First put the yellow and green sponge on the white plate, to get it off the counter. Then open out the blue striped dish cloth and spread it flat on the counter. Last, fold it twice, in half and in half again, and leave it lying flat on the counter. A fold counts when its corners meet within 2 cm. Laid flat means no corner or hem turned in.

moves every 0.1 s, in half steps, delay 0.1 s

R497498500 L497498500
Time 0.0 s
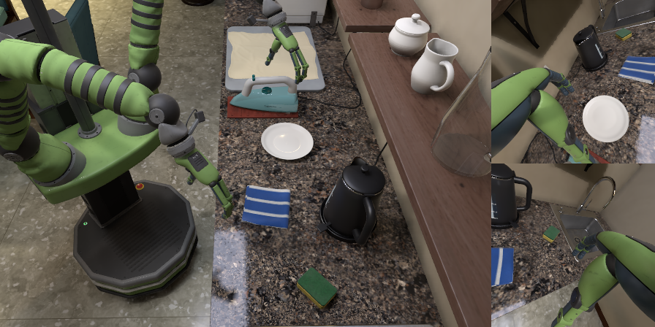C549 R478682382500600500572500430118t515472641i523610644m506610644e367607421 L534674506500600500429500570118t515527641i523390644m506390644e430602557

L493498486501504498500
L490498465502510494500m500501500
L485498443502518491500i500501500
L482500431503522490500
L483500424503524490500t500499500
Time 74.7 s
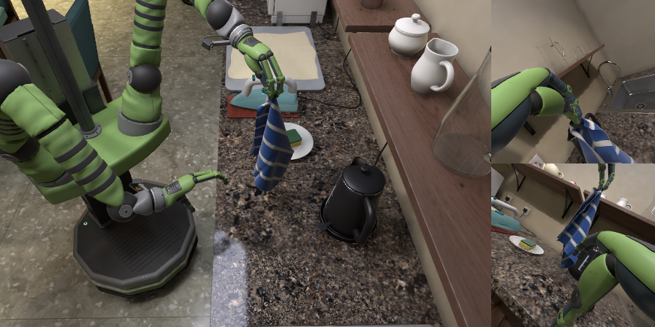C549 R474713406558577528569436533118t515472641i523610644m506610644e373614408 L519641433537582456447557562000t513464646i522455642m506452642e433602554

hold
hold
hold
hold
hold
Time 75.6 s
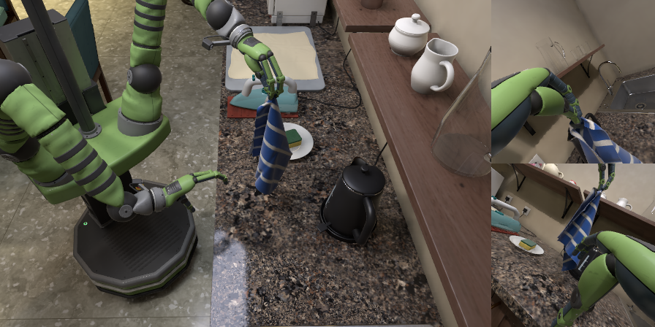C549 R474713406558577528569436533118t515472641i523610644m506610644e373614408 L519641433537582456447557562000t513464646i522455642m506452642e433602554

hold
hold
hold
hold
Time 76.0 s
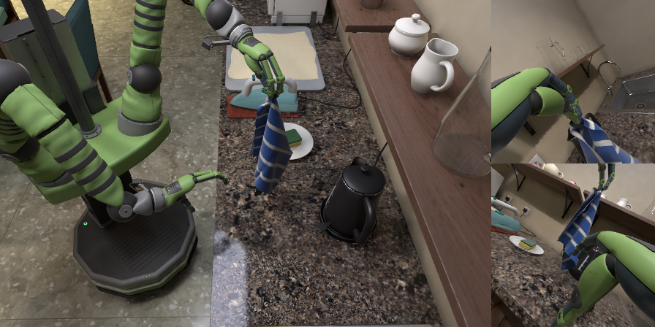C549 R474713406558577528569436533118t515472641i523610644m506610644e373614408 L519641433537582456447557562000t513464646i522455642m506452642e433602554

hold
hold
R496492502507504498500t500502501i500498500m500498500
R496488505514508496500t500504502i500497500
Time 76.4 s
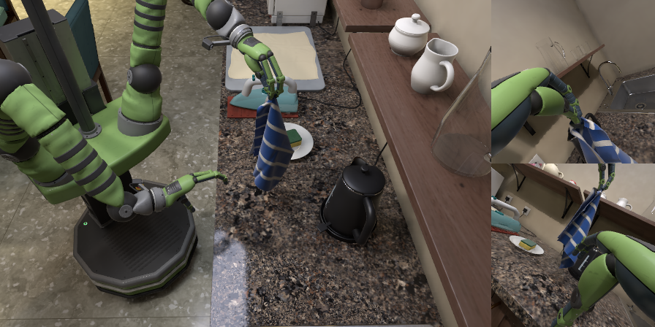C549 R474713406558577528569436533118t515472641i523610644m506610644e373614408 L519641433537582456447557562000t513464646i522455642m506452642e433602554

R495480506522514495500t500505502i500499500m500500499
R496478507525516495500t500511503i500496501m500499500
R496476507526518493500t500503501i500495500m500496500
R496474507528518492500t500503500m500495500
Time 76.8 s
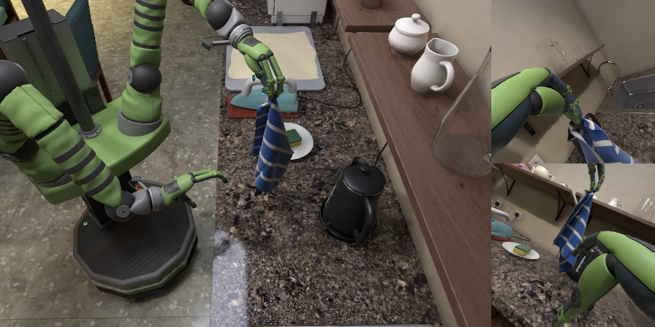C549 R474710407561573531570432523115t515479643i523608644m506609643e372614407 L519641433537582456447557562000t513464646i522455642m506452642e433602554

R495474509529518493500i500496500m500495500
R497472510532518493500t500502499i500495500m500495500
R498472512532520493500t500503499m500495500e496494505
R503470513533520491500t500503500i500496500m500495500
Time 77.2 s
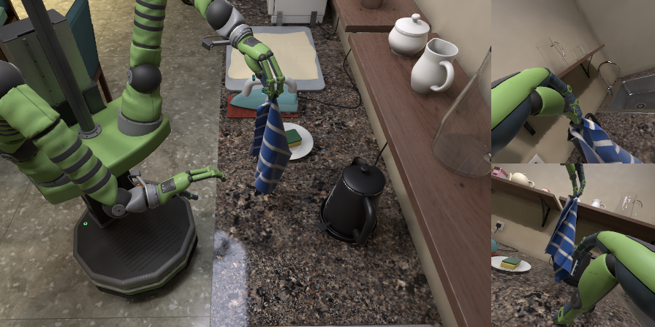C549 R474706408567565536568427505105t515482643i523601644m506603644e370613406 L519641433537582456447557562000t513464646i522455642m506452642e433602554

R504468514533522491500t500503502i500495500m500495500
R506468515535522492500t500505500m500495500
R504468517536524494500t500503499i501495500m500495500
R506466518538524492500t500506499i501495500m500493500
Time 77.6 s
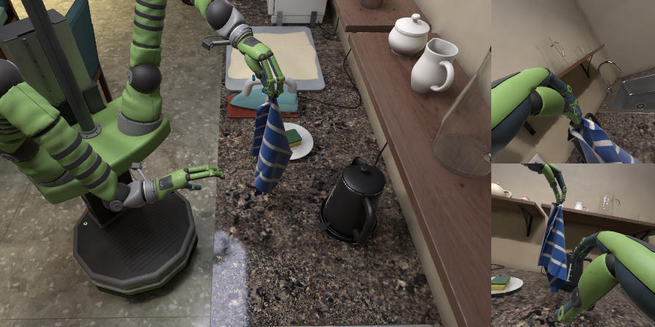C549 R476701410574555539564425484094t515486644i523595644m506596644e369613407 L519641433537582456447557562000t513464646i522455642m506452642e433602554

R508464519538524492500t499507501i500495500
R510462519537524489500t499508502i500493500m500493500
R510464519539524491500t500507499
R510464519539524491500t501507499i500493500m500493500
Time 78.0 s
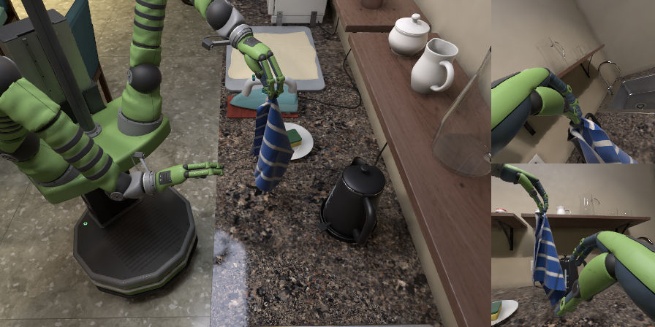C549 R478695413581544539558429460082t514492646i523589644m506589644e368612408 L519641433537582456447557562000t513464646i522455642m506452642e433602554

R512464520539524491500t500505500i500495500
R512464520539526491500t500506501i500495500m500493500
R513464521539526491500i500495500
R515464523539526491500t500504501i500495500m500495500
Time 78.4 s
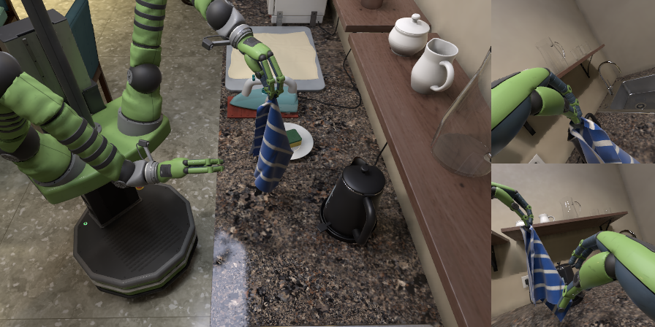C549 R480689416588532536548437439067t515500645i523581644m506581644e369611411 L519641433537582456447557562000t513464646i522455642m506452642e433602554

R517464524538524492500t500504500i500495500m500495500
R519464524538524492500t500506501i500495500m500495500
R522464523538524492500t500504500i500495500m500495500e510494535
R525464526536524491500t500505501i500495500m500495500
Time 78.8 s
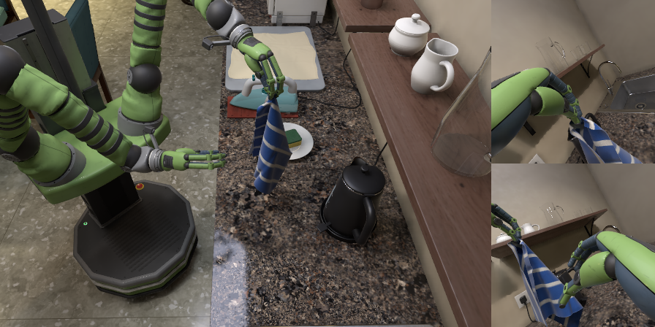C549 R483683419593521529536450421055t515505646i523575644m506575644e369610415 L519641433537582456447557562000t513464646i522455642m506452642e433602554

R527464527535524492500t500504500i500495500m500495500
R527462527535522492500t500505500i500495500m501495500
R527464527535522492500t500504500i500495500m501495500
R527464527532520493500t500505500i500495500m500495500
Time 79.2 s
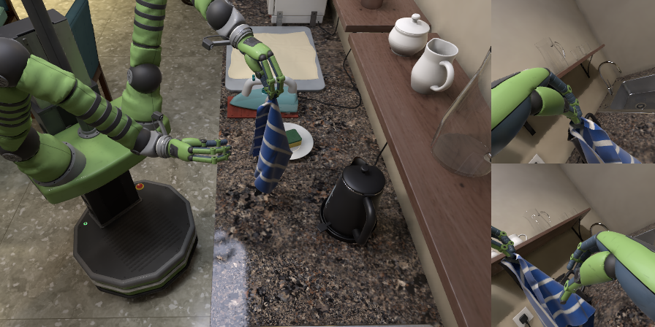C549 R488677422597512520523466409043t515511646i523569644m506568644e371609420 L519641433537582456447557562000t513464646i522455642m506452643e433602554

R527468527532520493500t500505500i500495500m500496500
R527470527529518493500t500505500i500495500m500496500
R525474523528518494500t500505500m500497500
R525474523526518493500t500505500i499497499m500498499
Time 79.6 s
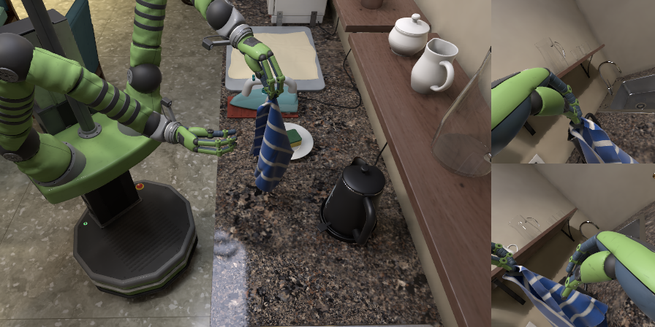C549 R493671426599505511511482402030t515518647i523562644m506563644e373609424 L519641433537582456447557562000t513464646i522455642m506452643e433602554

R525474520525516495500t500502500i500498500m500498500
R522476518522516495500t500504500i500497499
R515482513517510496500t500512500i499493498m500496499
R506488508510506498500t500503500i500499500m500499500
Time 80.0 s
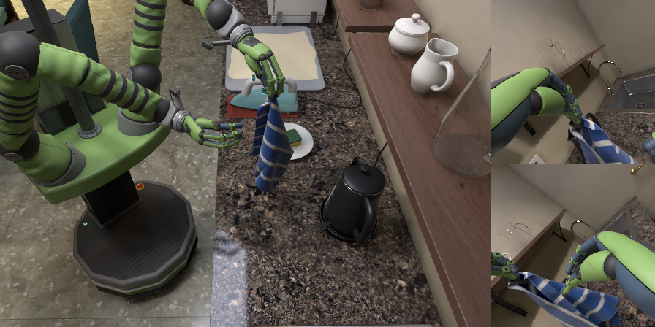C549 R498667429600501502502496400023t515522647i523559644m506560644e376610427 L519641433537582456447557562000t513464646i522455642m506452642e433602554

Rt499498500i500502501
hold
hold
hold
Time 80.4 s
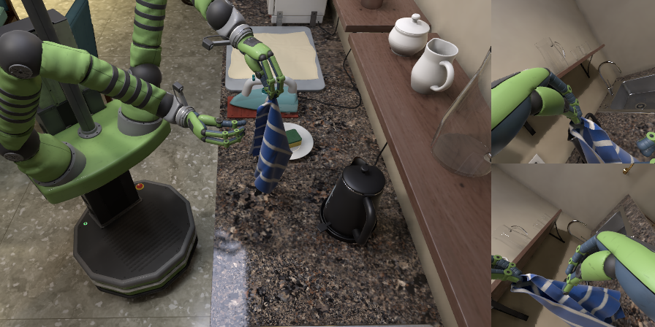C549 R499666429600500499499500400019t515524647i523558644m506559643e376610428 L519641433537582456447557562000t513464646i522455642m506452642e433602554

Rt500499500
hold
R497498497
hold
hold
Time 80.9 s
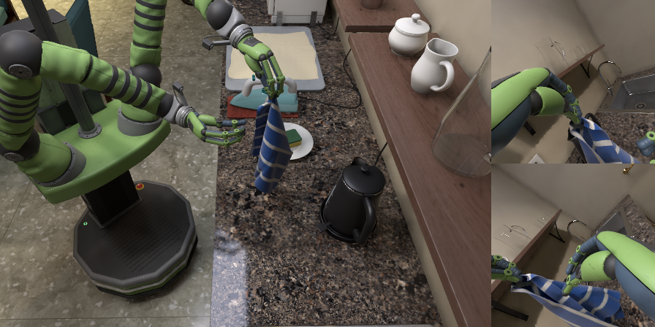C549 R499666429600500499499500400021t515523647i523559644m506559643e376610428 L519641433537582456447557562000t513464646i522455642m506452642e433602554

R496498499
hold
hold
hold
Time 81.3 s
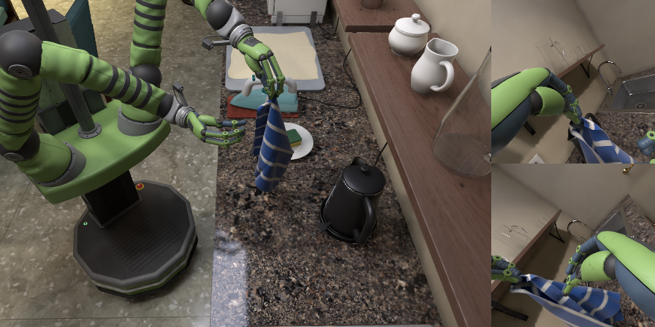C549 R499666429600500499499500400021t515523647i523559644m506559643e376610428 L519641433537582456447557562000t513464646i522455642m506452642e433602554

hold
hold
hold
R503498500
R511500499
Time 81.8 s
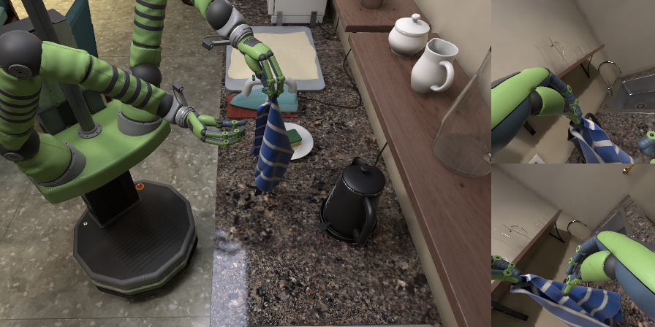C549 R499666429600500499499500400021t515523647i523559644m506559643e376610428 L519641433537582456447557562000t513464646i522455642m506452642e433602554

R520500501
R526500503
R529498509
R530498511
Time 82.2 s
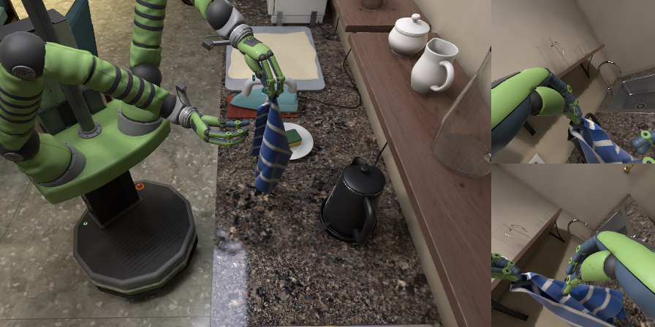C549 R502666429600500499499500400021t515523647i523559644m506559643e378611428 L519641433537582456447557562000t513464646i522455642m506452642e433602554

R531498513
R530500511
R527500512
R522500511
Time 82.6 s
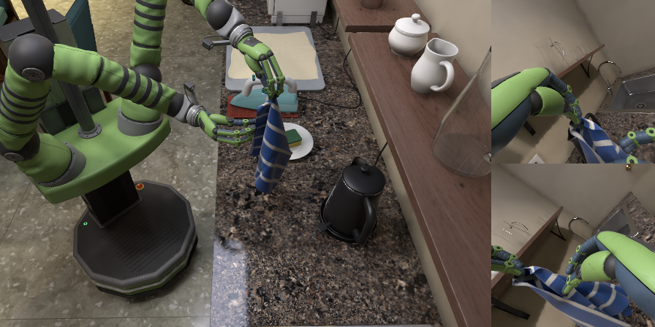C549 R507666431600500499499500400021t515523647i523559644m506559643e382613430 L519641433537582456447557562000t513464646i522455642m506452642e433602554

R514500509
R506498505
hold
hold
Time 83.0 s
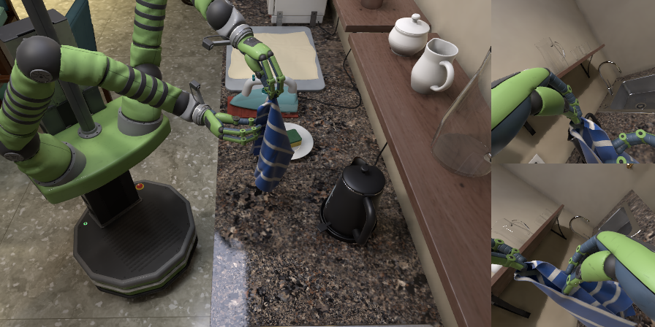C549 R510667432600500499499500400021t515523647i523559644m506559643e384615431 L519641433537582456447557562000t513464646i522455642m506452642e433602554

hold
hold
R499506502
R500516503
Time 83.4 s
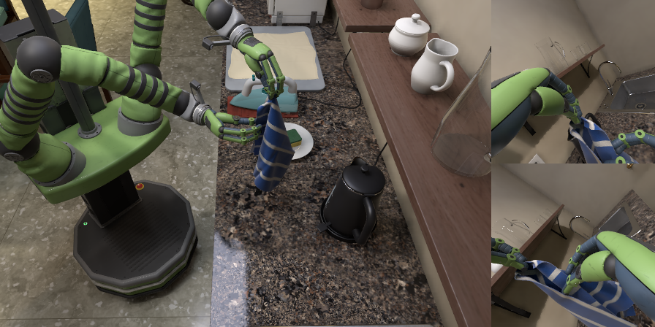C549 R510667432600500499499500400021t515523647i523559644m506559643e385615431 L519641433537582456447557562000t513464646i522455642m506452642e433602554

R502524504
R503530505
R503532505
R502536507
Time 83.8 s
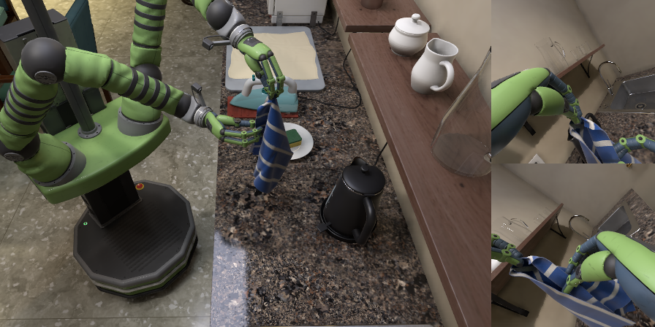C549 R511670433600500499499500400021t515523647i523559644m506559643e387616431 L519641433537582456447557562000t513464646i522455642m506452642e433602554

R499540507
R497542510
R497544510
R495546512
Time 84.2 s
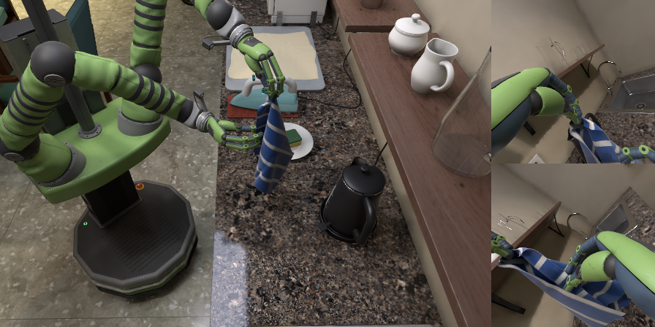C549 R512676434600500499499500400021t515523647i523559644m506559643e391619432 L519641433537582456447557562000t513464646i522455642m506452642e433602554

R497548510
R497550510
R497548510
R497546510
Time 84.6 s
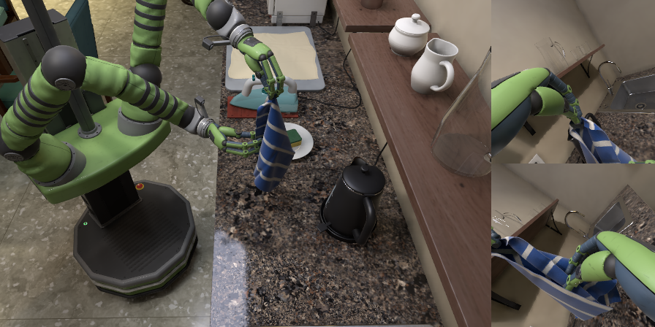C549 R512684436600500499499500400021t515523647i523559644m506559643e395623434 L519641433537582456447557562000t513464646i522455642m506452642e433602554

R497544510
R497544510
R496542507
R496542507
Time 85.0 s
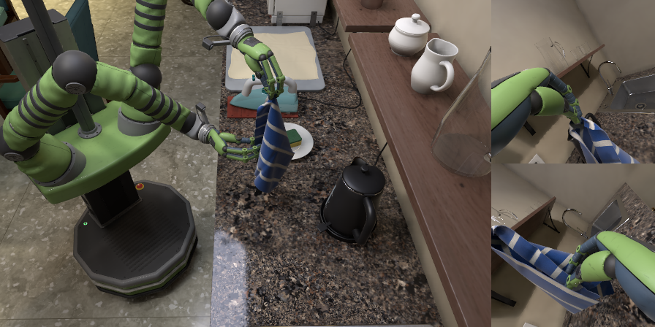C549 R512691438600500499499500400021t515523647i523559644m506559643e399627435 L519641433537582456447557562000t513464646i522455642m506452642e433602554

R496538505
R496536502
R496532502
R497528500
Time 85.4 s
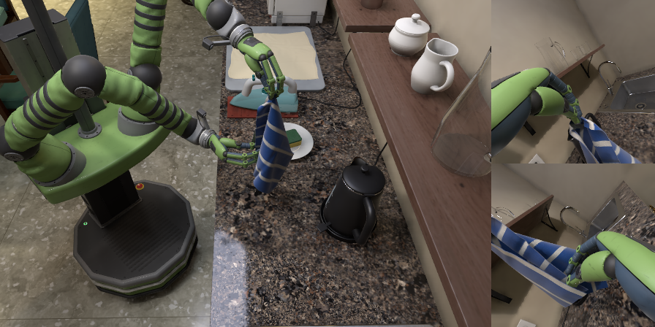C549 R512698439600500499499500400021t515523647i523559644m506559643e403630436 L519641433537582456447557562000t513464646i522455642m506452642e433602554

R497520500
hold
R497502500
hold
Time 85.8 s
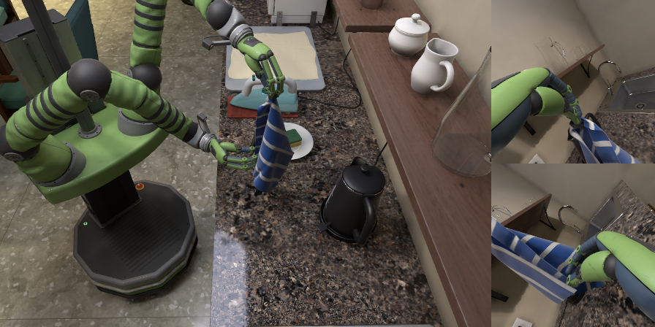C549 R512702439600500499499500400021t515523647i523559644m506559643e405633437 L519641433537582456447557562000t513464646i522455642m506452642e433602554

hold
hold
hold
hold
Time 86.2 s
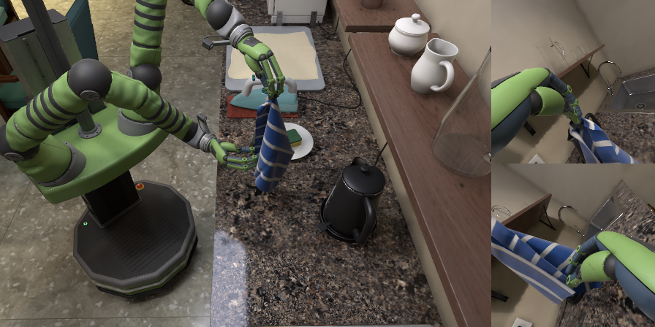C549 R512702439600500499499500400021t515523647i523559644m506559643e405633437 L519641433537582456447557562000t513464646i522455642m506452642e433602554

Rt500502500i500498500m500498500
Rt500503500m500499500
R497498500t501509500i500495498m500497499
Rt500501500i500499500m500499500
Rt500506500i500496499m500497499
Rt500500499i500501501m500499500
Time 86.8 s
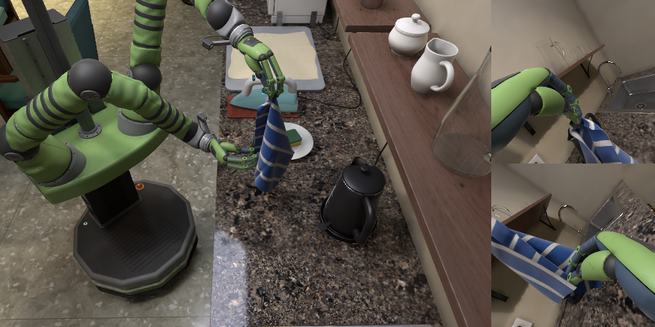C549 R512702439600500499499500400013t515528647i523555643m506556643e405633437 L519641433537582456447557562000t513464646i522455642m506452642e433602554

Rt500502500i500499500
Rt501509500i499496499m500497500
Rt500501500i500497501m500496501
Ri501497501
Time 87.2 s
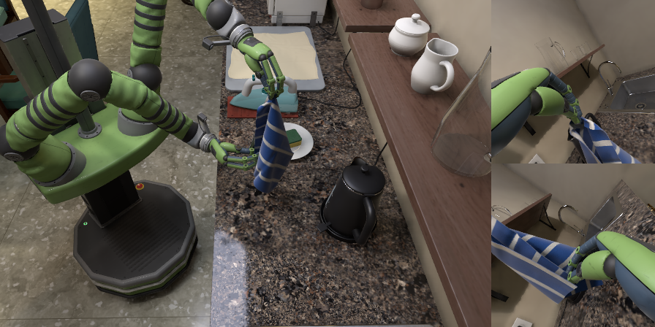C549 R512702439600500499499500400004t515534647i522552643m506554643e405633437 L519641433537582456447557562000t513464646i522455642m506452642e433602554

R500498500t500502499i500499500m499500500
Rt500499500i500499500m500499500
Rt500501500i500497500m500497500
R497498500t500504499i501496500m500496500
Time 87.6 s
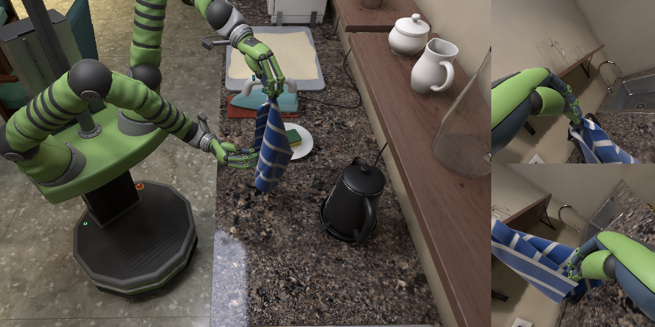C549 R512702439600500499499500400003t515533646i523551644m506552644e405633437 L519641433537582456447557562000t513464646i522455642m506452642e433602554

Rt500504499i500495500m500495500
Rt500504499i500495500m500495500
Rt500501500i499494500m500495500
Ri499493499m500494499
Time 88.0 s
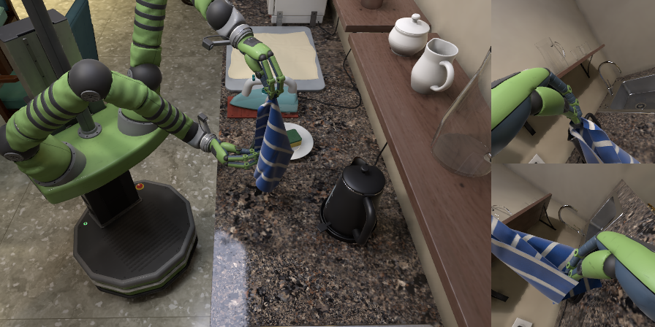C549 R512702439600500499499500400000t515535646i524547645m506547645e405633437 L519641433537582456447557562000t513464646i522455642m506452642e433602554

Rt500501500i499495499m500496499
Rt501513499i498492496m500496497
R497498497t501525496i496487492m499494495
R493494489t502534494i494483489m499491494
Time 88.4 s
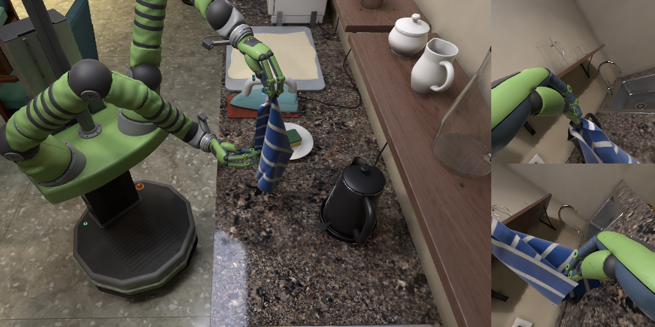C549 R512702439600500499499500400000t515533646i524544645m506546644e405633437 L519641433537582456447557562000t513464646i522455642m506452642e433602554

R489490478i494483490
R486486470t503532494m500489494e485484490
R483484468t503532494i491486493
R483484468i492485492m500488494
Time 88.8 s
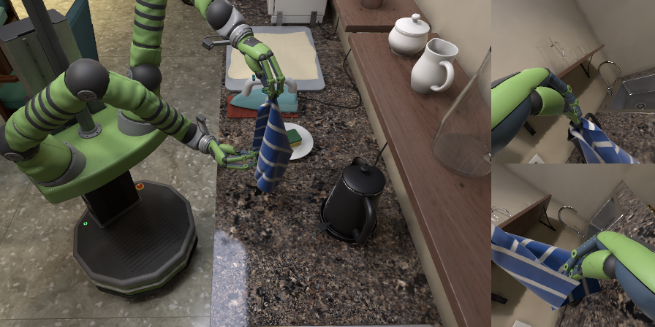C549 R511701436600500499499500400000t514536646i525542643m506547644e404632435 L519641433537582456447557562000t513464646i522455642m506452642e433602554

R484486469i495483491
R486490476i499481490
hold
hold
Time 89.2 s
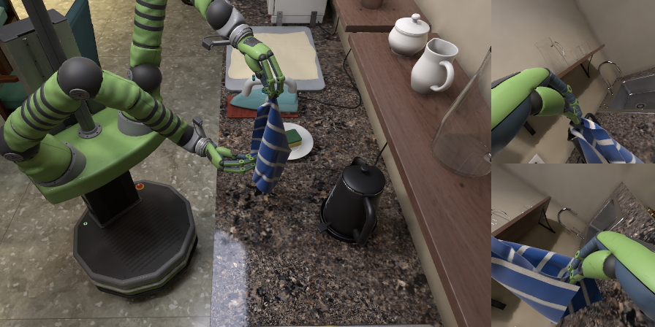C549 R509699431600500499499500400000t512537645i522543644m507549645e401629433 L519641433537582456447557562000t513464646i522455642m506452642e433602554

Ri495483491
Rt505531494
hold
hold
